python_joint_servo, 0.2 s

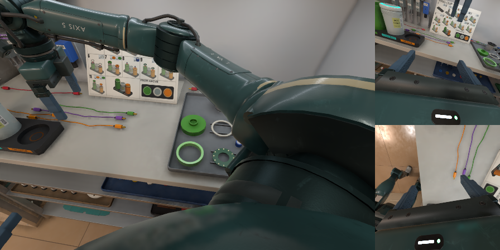R joints 91 20 -76 66 -95 103 -4, 567 -118 201, 1 0 -100, 77 -64 1, 108. L joints 48 72 -81 129 -56 -13 -61, 433 129 128, 66 -73 -18, -74 -67 0, 105. Torso joints 405. Base. Head -48 46. Camera 84 -60 484, 47 -52 -72, -74 -67 0
right.servo_j([1.588, 0.340, -1.324, 1.152, -1.666, 1.804, -0.076])
right.gripper.move(0.108)
left.servo_j([0.838, 1.261, -1.414, 2.243, -0.976, -0.221, -1.067])
left.gripper.move(0.105)
torso.move(0.405)
base.move(0.000, 0.000, 0.000)
head.move(-0.832, 0.798)

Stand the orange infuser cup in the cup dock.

right.servo_j([1.601, 0.562, -1.362, 1.423, -1.585, 1.795, -0.001])
left.servo_j([0.846, 1.263, -1.420, 2.246, -0.964, -0.223, -1.076])
torso.move(0.404)
head.move(-0.831, 0.798)
